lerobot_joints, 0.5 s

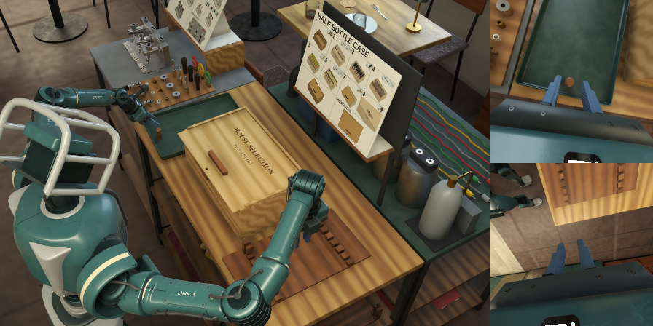R joints 119 55 -101 84 -75 105 -54, 481 -351 385, 0 0 -100, 99 -12 -1, 24. L joints 90 70 -124 62 -48 30 -38, 541 575 98, 57 -8 -82, -14 -99 0, 38. Torso joints 508. Base. Camera -102 -911 1483, 41 56 -72, 81 -59 0
{"right_j1.pos": 119.1, "right_j2.pos": 55.5, "right_j3.pos": -101.3, "right_j4.pos": 84.1, "right_j5.pos": -74.8, "right_j6.pos": 104.7, "right_j7.pos": -54.4, "right_grip.pos": 22, "left_j1.pos": 89.8, "left_j2.pos": 70.3, "left_j3.pos": -123.7, "left_j4.pos": 62.2, "left_j5.pos": -48.5, "left_j6.pos": 29.5, "left_j7.pos": -38.4, "left_grip.pos": 34, "t1.pos": 507.8, "forward.pos": 0.0, "left.pos": 0.0, "turn_left.pos": 0.0}

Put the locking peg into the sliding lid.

{"right_j1.pos": 119.1, "right_j2.pos": 55.5, "right_j3.pos": -101.3, "right_j4.pos": 84.1, "right_j5.pos": -74.8, "right_j6.pos": 104.7, "right_j7.pos": -54.4, "right_grip.pos": 22, "left_j1.pos": 81.1, "left_j2.pos": 66.5, "left_j3.pos": -119.0, "left_j4.pos": 56.3, "left_j5.pos": -41.7, "left_j6.pos": 27.9, "left_j7.pos": -44.8, "left_grip.pos": 34, "t1.pos": 507.8, "forward.pos": 0.0, "left.pos": 0.0, "turn_left.pos": 0.0}
